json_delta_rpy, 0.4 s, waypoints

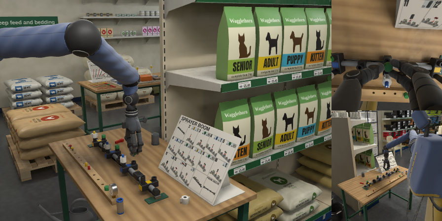R 380 -819 976, -1 0 -100, -70 -72 0, 12, tips 0 -17 176, 15 18 178, -15 16 178. Base. Camera -946 -1317 1584, 93 23 -28, 24 -97 -1

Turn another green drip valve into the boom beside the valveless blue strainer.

{"arm": {"position": {"x": -0.5, "y": 0.3, "z": -17.0}, "rotation": {"roll": 0.0, "pitch": -0.5, "yaw": 0.3}, "grip": 0.00, "thumb": {"thumb_x": 0.0, "thumb_y": 10.4, "thumb_z": -4.0}, "index": {"index_x": 0.0, "index_y": -11.0, "index_z": -4.0}, "middle": {"middle_x": 0.0, "middle_y": -7.9, "middle_z": -3.0}}}
